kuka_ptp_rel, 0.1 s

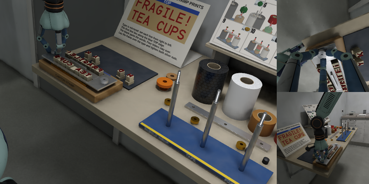R joints -21 16 120 -5 34 75, 359 148 61, 0 1 -100, 64 -77 -1, 18, tips 0 -21 146, 14 9 145, -11 8 144. Torso joints 230. Base. Camera -232 -695 589, 66 50 -56, 66 -74 11

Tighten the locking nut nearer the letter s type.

PTP_REL {A1 -0.76, A2 0.14, A3 -0.16, A4 -1.09, A5 0.22, A6 2.38}
GRIP(4.8)
SET_thumb({thumb_x 0.0, thumb_y -12.0, thumb_z 6.0})
SET_index({index_x 9.0, index_y 8.0, index_z 6.0})
SET_middle({middle_x -6.0, middle_y 10.0, middle_z 6.0})
